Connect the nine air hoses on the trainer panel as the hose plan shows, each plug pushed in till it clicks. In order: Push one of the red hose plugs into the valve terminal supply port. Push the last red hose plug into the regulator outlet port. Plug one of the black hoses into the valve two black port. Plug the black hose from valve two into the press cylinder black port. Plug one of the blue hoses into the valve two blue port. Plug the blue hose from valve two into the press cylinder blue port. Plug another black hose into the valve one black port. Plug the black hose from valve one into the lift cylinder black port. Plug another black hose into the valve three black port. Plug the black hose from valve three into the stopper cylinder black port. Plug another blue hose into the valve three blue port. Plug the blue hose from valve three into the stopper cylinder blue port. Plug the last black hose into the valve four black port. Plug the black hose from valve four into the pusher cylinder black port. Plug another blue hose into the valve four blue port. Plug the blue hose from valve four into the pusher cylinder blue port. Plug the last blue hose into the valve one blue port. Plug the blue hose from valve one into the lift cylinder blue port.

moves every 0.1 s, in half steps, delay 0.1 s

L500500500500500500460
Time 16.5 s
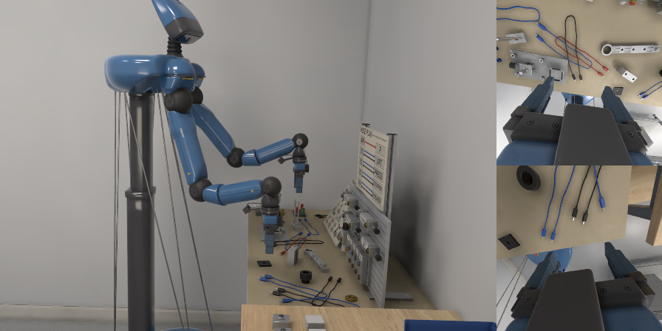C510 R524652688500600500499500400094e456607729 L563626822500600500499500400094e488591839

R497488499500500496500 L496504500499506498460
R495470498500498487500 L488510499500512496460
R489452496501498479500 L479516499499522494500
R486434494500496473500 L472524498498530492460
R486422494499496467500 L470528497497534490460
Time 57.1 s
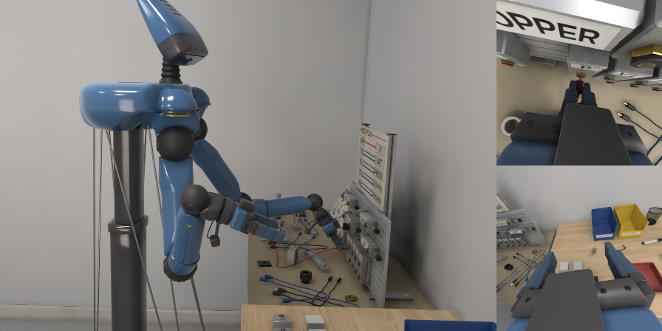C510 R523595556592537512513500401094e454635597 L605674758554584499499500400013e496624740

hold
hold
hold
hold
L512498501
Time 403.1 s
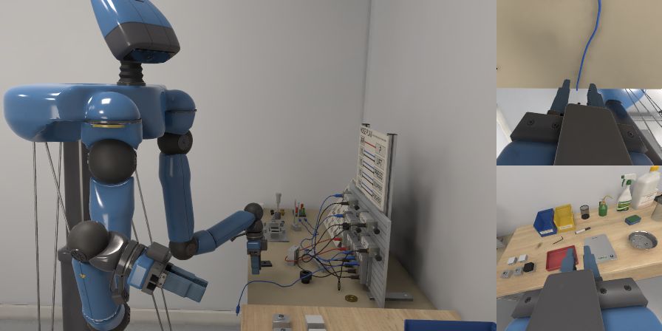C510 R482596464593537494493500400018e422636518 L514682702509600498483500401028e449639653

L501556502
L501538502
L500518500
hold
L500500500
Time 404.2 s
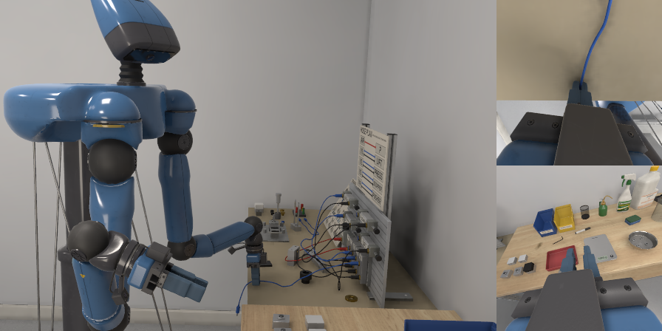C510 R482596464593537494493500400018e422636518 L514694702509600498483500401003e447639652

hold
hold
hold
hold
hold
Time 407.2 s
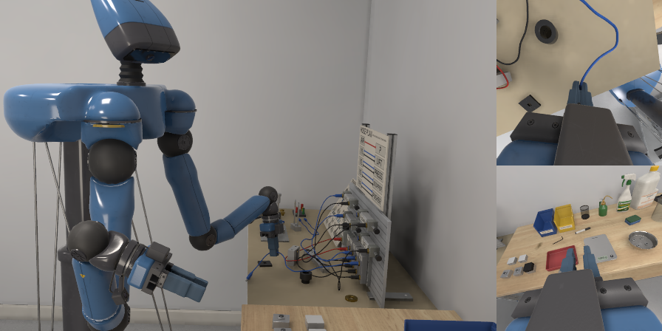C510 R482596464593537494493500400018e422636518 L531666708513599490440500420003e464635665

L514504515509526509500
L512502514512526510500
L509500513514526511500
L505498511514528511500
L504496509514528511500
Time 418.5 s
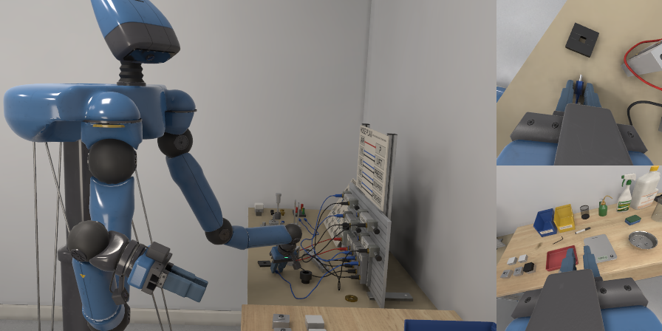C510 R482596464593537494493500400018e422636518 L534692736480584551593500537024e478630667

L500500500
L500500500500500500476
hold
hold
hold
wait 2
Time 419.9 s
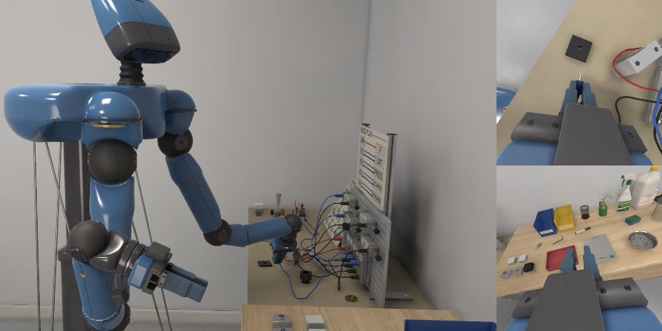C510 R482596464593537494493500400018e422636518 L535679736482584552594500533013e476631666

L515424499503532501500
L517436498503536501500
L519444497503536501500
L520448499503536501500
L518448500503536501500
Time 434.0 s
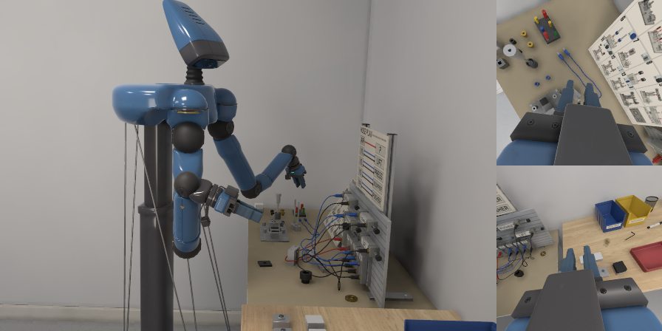C510 R513596600593537494493500400018e454636655 L576636899535584542576501435023e508623823

B501540500
B501536500
B500533500
B500529500
B500524500
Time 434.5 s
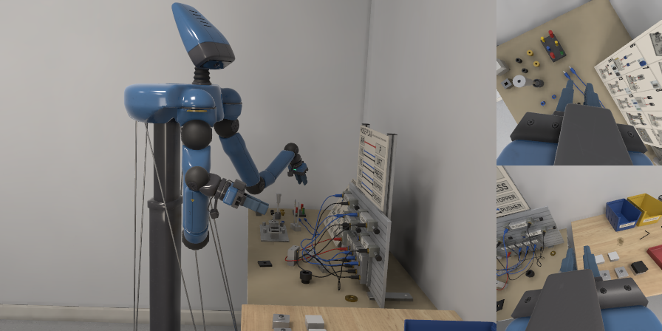C510 R518596618593537494493500400018e457636672 L580636917535584542576500435023e512623839

B501520500
B501516500
B500511500
B500506500
hold
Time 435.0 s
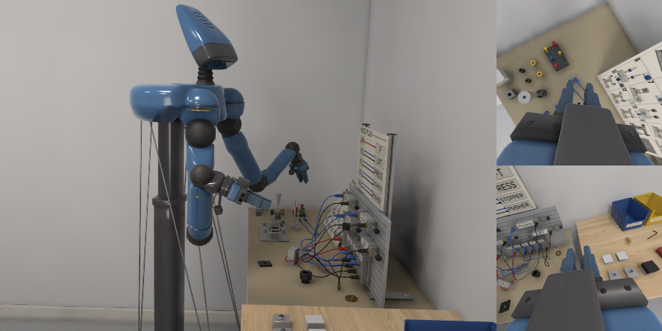C510 R520596628593537494493500400018e460636682 L582636927535584542576500435023e514623849

hold
hold
hold
hold
L499516503500492500500
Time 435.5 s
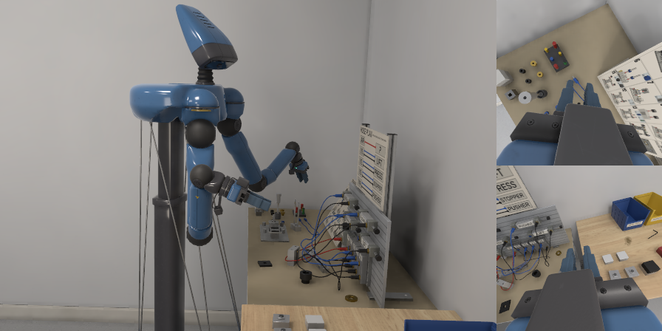C510 R520596628593537494493500400018e460636682 L582636927535583542576501435023e514623850

L498534501500482500500
L497550499500472500500
L496558500500466500500
L496566500500464500500
L496568500500462500500
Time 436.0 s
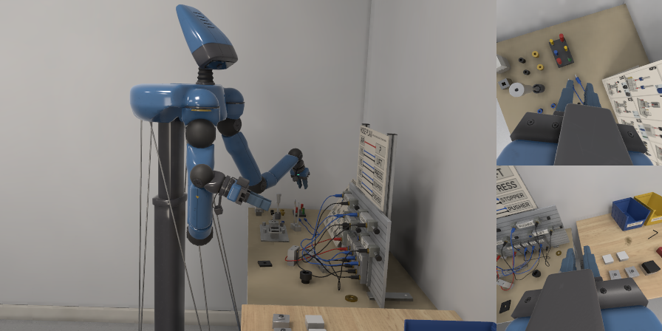C510 R520596629593537494493500400018e460636682 L582646928526584548588500452023e514625846

L494568501500462500500
L494566501500464500500
L496566500500464500500
L496566497500462500500
L495566498500462500500
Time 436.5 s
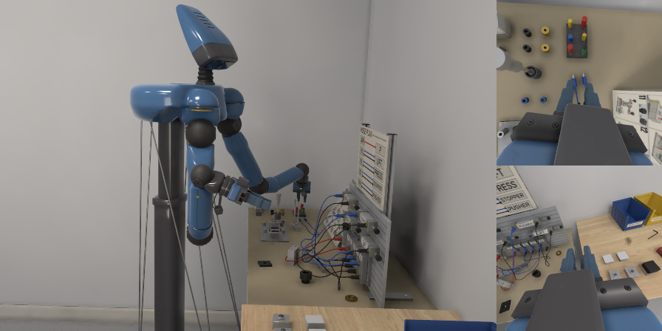C510 R520596629593537494493500400018e460636682 L580665928508584554599500485023e516625844

L495562498499466498500
L495550498501472497500
L496536497500480500500
L499516498500490500500
L499504498
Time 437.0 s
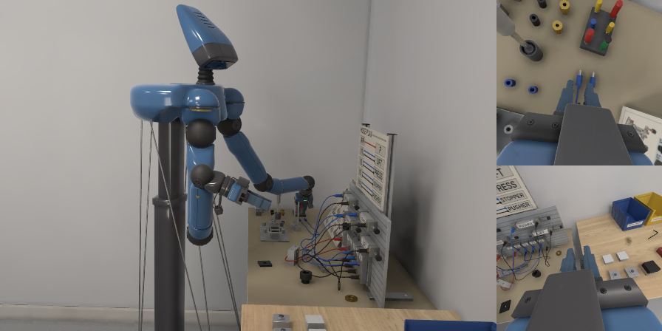C510 R520596629593537494493500400018e460636682 L579681928491584554599500516023e523621846

hold
hold
hold
L500514513500496500500
L500530527
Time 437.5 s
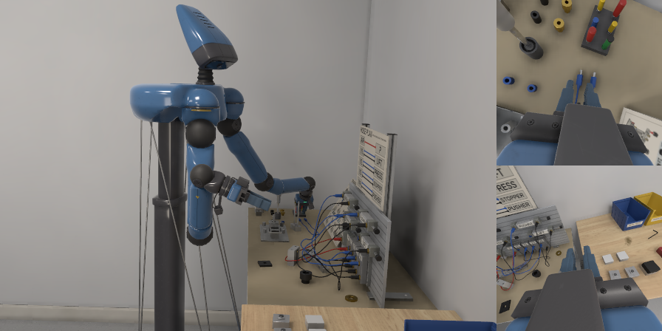C510 R520596628593537494493500400018e460636682 L579683928491584554598500517023e523620847

L499536525500496500500
L498536514
L499530507
L500524500
L501512497
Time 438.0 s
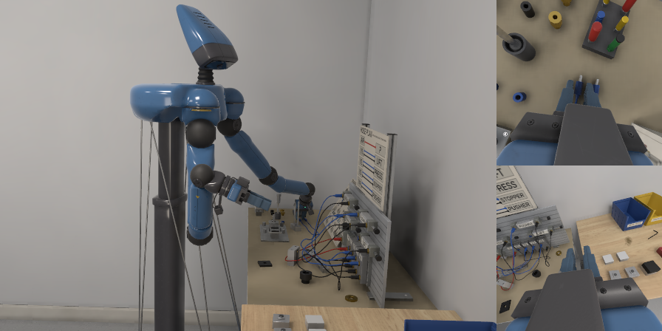C510 R520596629593537494493500400018e460636682 L579691932489584554598500519023e528615852

hold
hold
L498500501500500500476
hold
hold
hold
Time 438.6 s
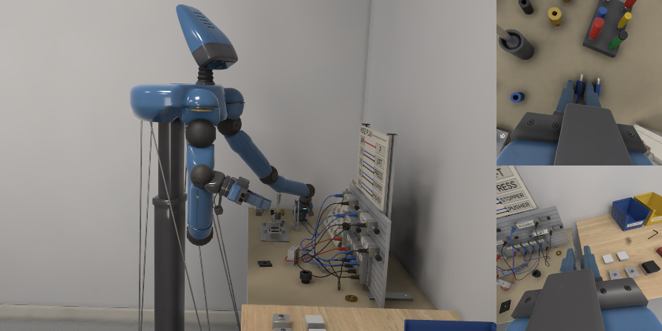C510 R520596629593537494493500400018e460636682 L579692932490584554598500519017e528614852

hold
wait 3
L501476502
L501448502
L499422498
L499404498
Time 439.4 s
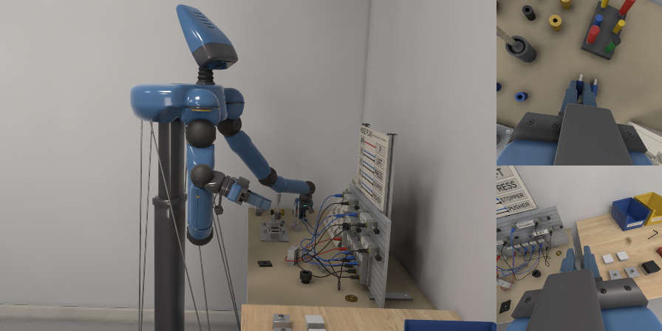C510 R520596629593537494493500400018e460636682 L579687932490584554598500519014e526616851

L501394502501502502500
L504394503501508502500
L507394505504516500500
L511394508507524501500
L513394509508530503500
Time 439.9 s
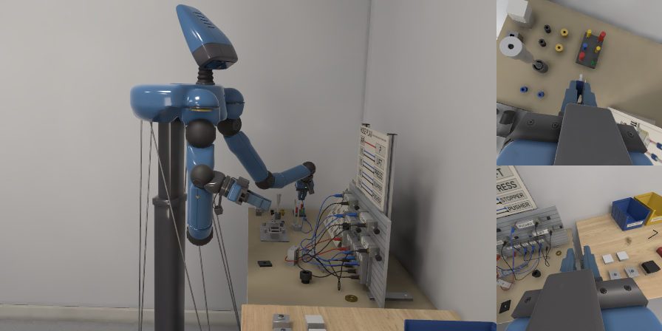C510 R520596629593537494493500400018e460636682 L580656933495582556600499510014e523620848

L514396511509532500500
L516396510511534499500
L516396510511534499500
L516398510508534498500
L515398508508534498500
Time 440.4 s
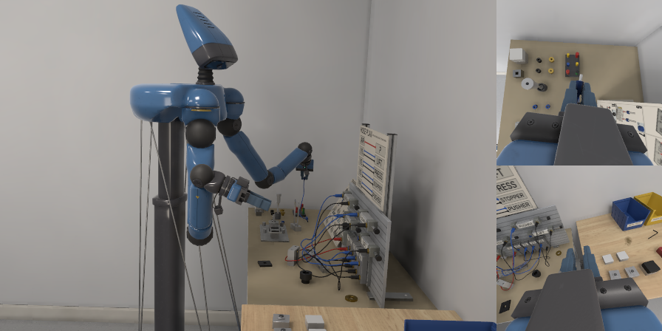C510 R520596629593537494493500400018e460636682 L584627935514577562597500478014e524617852

L517398507509534496500
L517398507509534496500
L517396507509536496500
L516396506508536494500
L516396506508534494500
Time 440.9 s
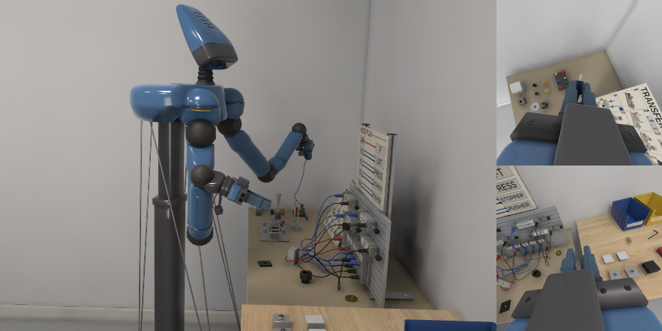C510 R520596629593537494493500400018e460636682 L589601937535571560586500449013e526611858

L516398506506534495500
L513398505505536493500
L510396502505536493500
L504396500505534493500
L499396498505534491500
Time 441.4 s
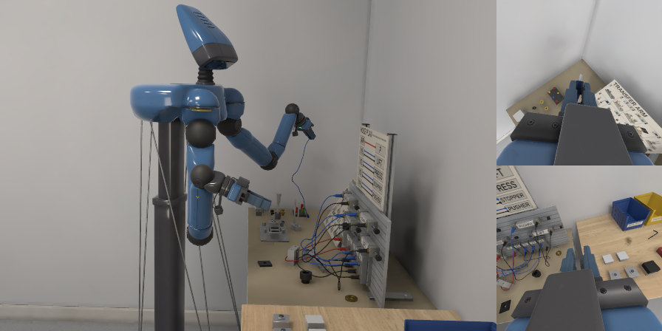C510 R520596629593537494493500400018e460636682 L592572938558565549565500424013e528597871

L496396495505534491500
L496394495505534491500
L496392495505534491500
L494394496503532492500
L494394496500532491500
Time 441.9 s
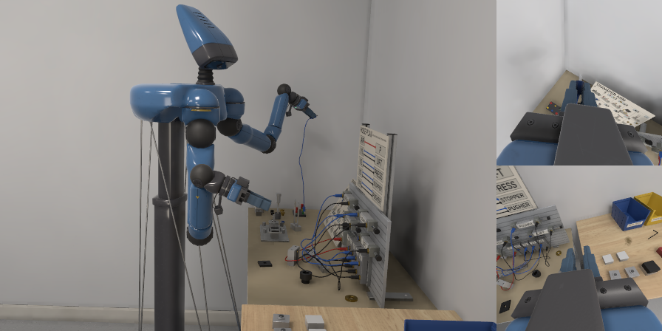C510 R520596629593537494493500400018e460636682 L592543937576558530536500407013e525577884

L493394495500532491500
L492396493503530492500
L489400492503528492500
L489420492501522493500
L487444495500516496500
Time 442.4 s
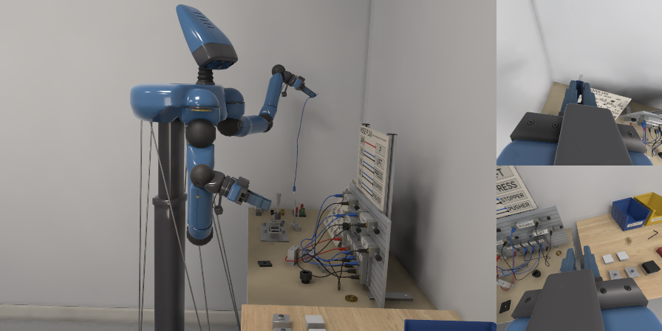C510 R520596629593537494493500400018e460636682 L589512935586551505505500400013e519547893

L488472497
L488492499
L491500500499500498500
L493500499
hold
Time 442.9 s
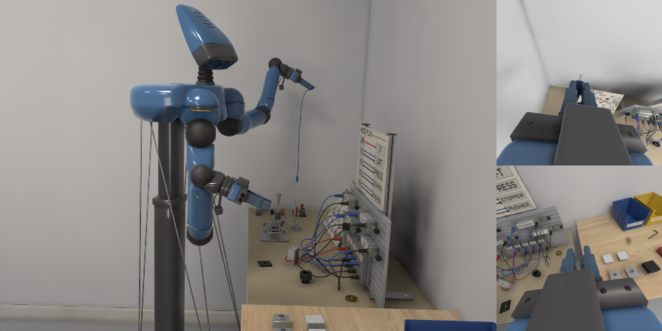C510 R520596629593537494493500400018e460636682 L587507934587550500500500400013e517544894

hold
hold
hold
hold
hold
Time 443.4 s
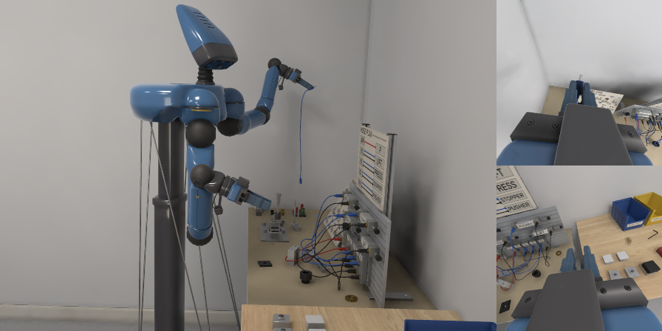C510 R520596629593537494493500400018e460636682 L586507934587550500500500400013e517544894

hold
hold
B500498500
B500493500
B499486500
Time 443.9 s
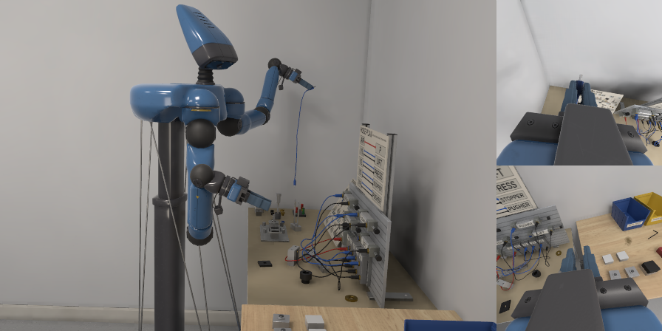C510 R520596628593537494493500400018e460636682 L586507934587550500500500400013e517544894

B499479500
B498473500
L495492489 B498467500
B498461499
B498456499
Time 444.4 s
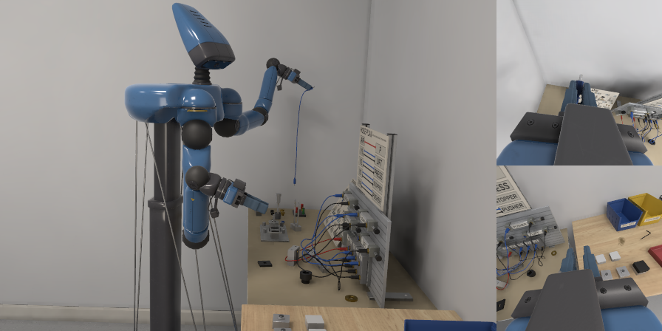C510 R517596617593537494493500400018e457636670 L583507922587550500500499400013e514544882

B497452500
B497449500
B497445500
B497442500
B496441500
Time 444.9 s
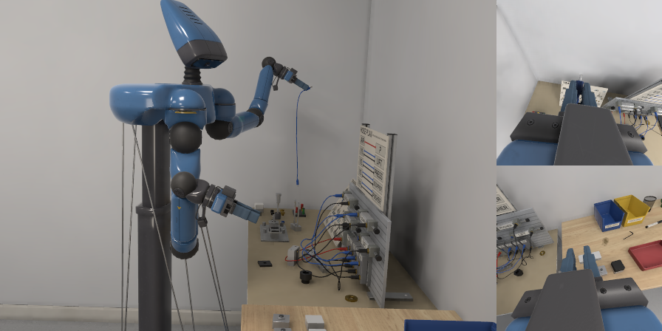C510 R509596590593537493493500400018e449636643 L576507896587550500500499400013e507544855

B496440499
B497440499
B497440500
B497442500
B497444499
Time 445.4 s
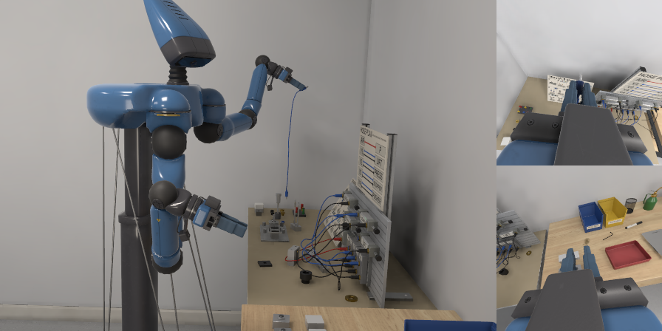C510 R500596557593537493493500400018e440636611 L567507863587550500500500400013e498544823

B497447499
B497451500
B497456500
B498460500
B498465500
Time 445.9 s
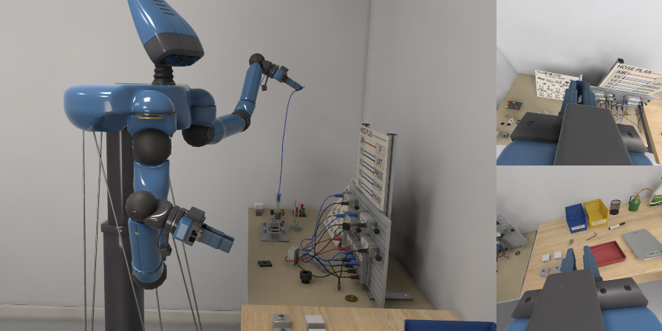C510 R491596527593537493493500400018e432636579 L559506832587550500500500400013e490544791

B498471500
B499478499
B500485500
B499491500
hold
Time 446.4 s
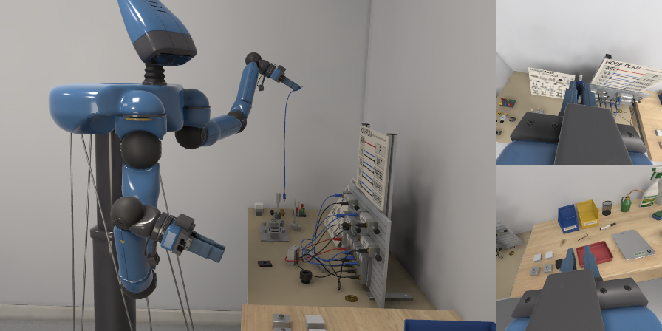C510 R488596514593537493493500400018e429636569 L556506820587550500500500400013e487544780

hold
hold
hold
hold
hold
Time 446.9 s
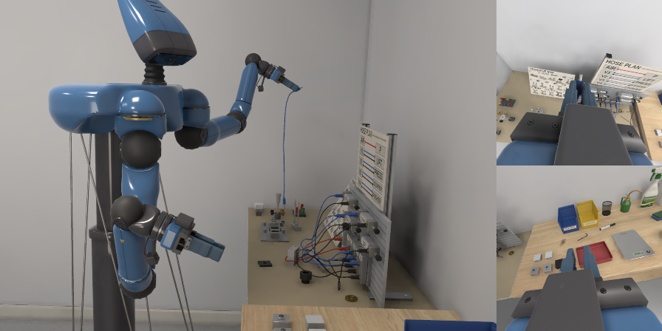C510 R488596515593537493493500400018e428636569 L556507821587550499500499400013e487544781

hold
hold
hold
hold
hold
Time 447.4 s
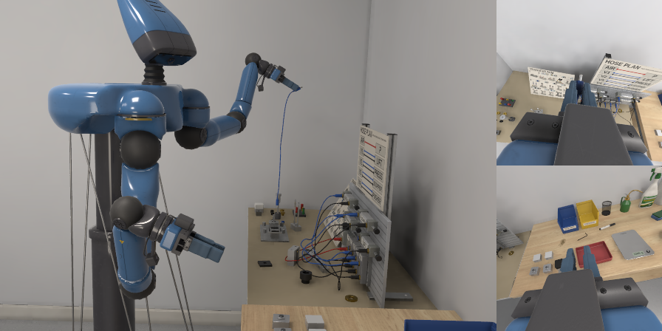C510 R488596515593537493493500400018e428636569 L556507820587550499500500400013e487544780

hold
hold
hold
L497500499
L496500497
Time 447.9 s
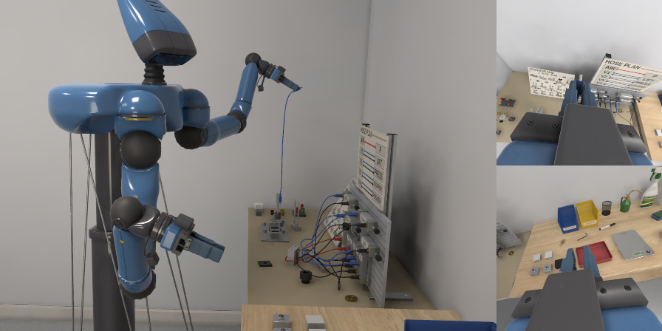C510 R488596515593537493493500400018e428636569 L556507820587550499500500400013e487544780

L495500494
L493502490
L493522490499500498500
L493546490500500496500
L494574492501500493500
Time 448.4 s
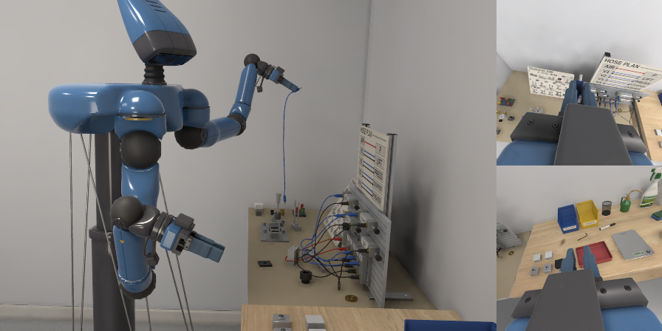C510 R488596515593537493493500400018e428636569 L555509818587549500500500400013e486548781

L496594491500502491500
L496604487498502492500
L494604478498500492500
L494602470500500491500
L493600463500502491500
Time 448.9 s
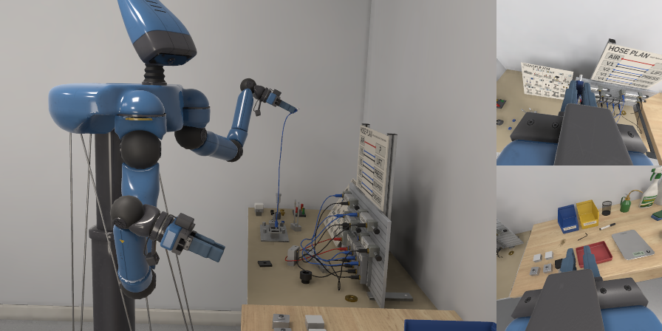C510 R488596515592537493493500400018e428636569 L553534815591542500500499400013e483578777

L490590461
L484580459501500497500
L482568460
L484558459
L484536454
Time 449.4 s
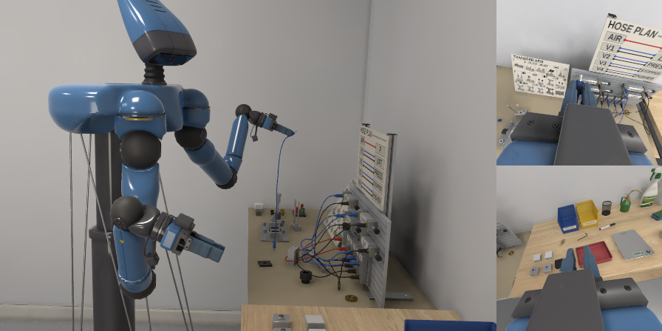C510 R488596515592537493493500400018e428636569 L550558804593538500500500400013e478604764

L485518447
L485506443
L486500440
L482498435
L481500434
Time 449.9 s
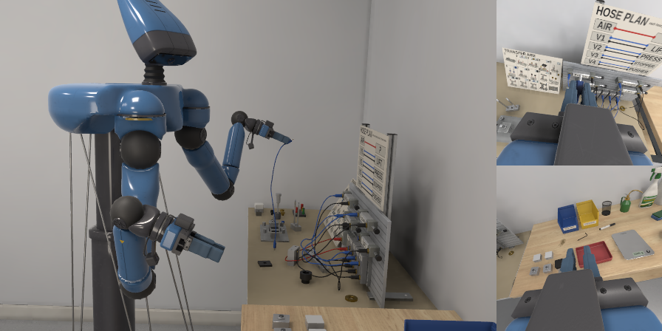C510 R488596515592537493493500400018e428636569 L545564787593538500500500400013e476614755

L485500434
L492500433
L496506433500504500500
L500516436
L504542436498510501500
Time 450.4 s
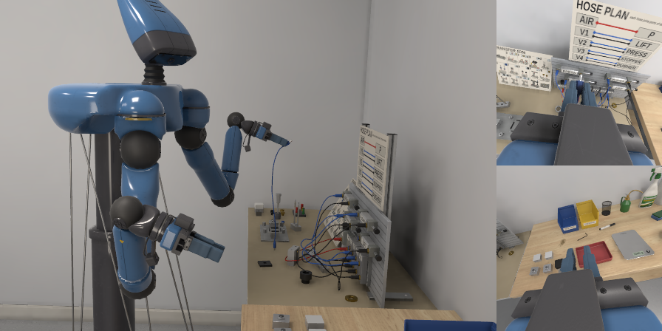C510 R488596515593537493493500400018e428636569 L543565769593538499499501400013e477620747

L506568435498516501500
L512582434502516504500
L518582438506512508500
L534580448510504515500
L553580458512496521500
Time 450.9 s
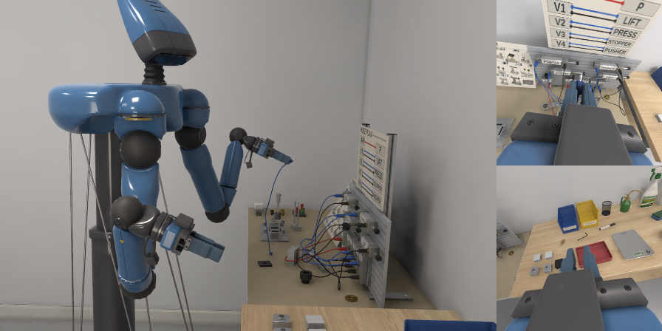C510 R488596515593537493493500400018e428636569 L546582753591541490488502401013e472630730

L564578467514492524500
L568576471515492526500
L569576473515490526500
L569574473515490526500
L569574473515490526500
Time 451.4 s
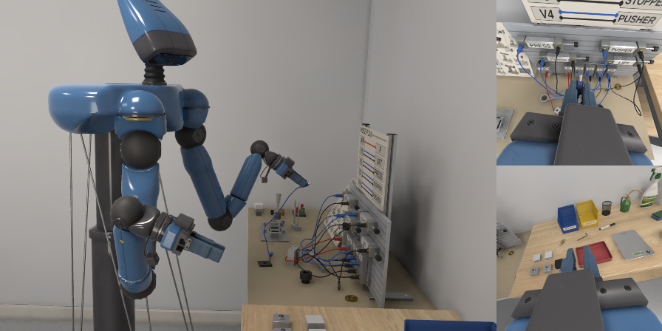C510 R488596515592537493493500400018e428636569 L563604743579561502493512401013e477633716

L570574475514488524500
L569576477513488522500
L566578485512488521500
L563582501508490516500
L560586513504494513500
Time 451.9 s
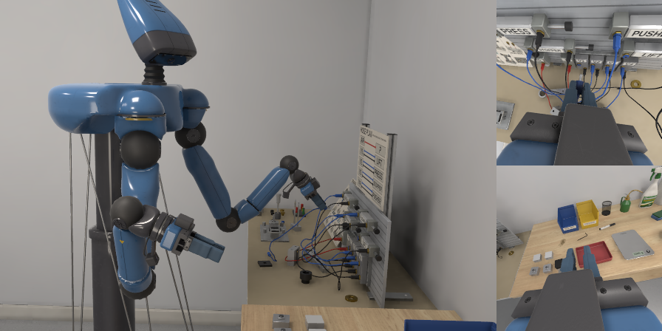C510 R488596515592537493493500400018e428636569 L584628737561577519499525403013e487631708

L554586525502496508500
L550584529500498504500
L537568526499498503500
L528546520499498503500
L515520513
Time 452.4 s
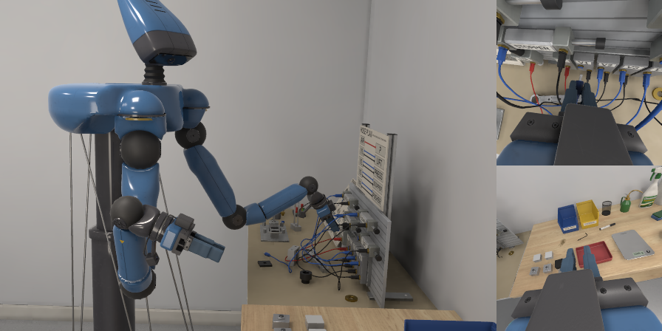C510 R488596515593537493493500400018e428636569 L597650742555581521499526403013e492628710

hold
hold
hold
L500500500
hold
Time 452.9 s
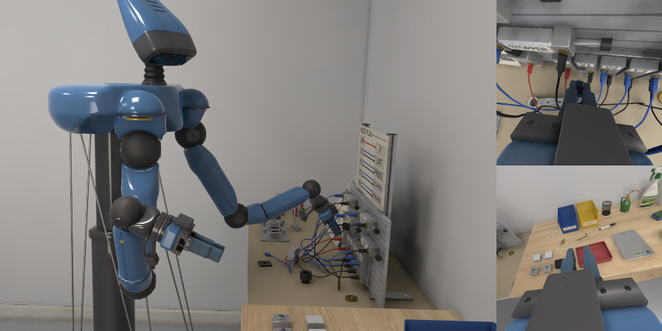C510 R488596515593537493493500400018e428636569 L598651743554581521500526403013e492628710

hold
hold
hold
hold
hold
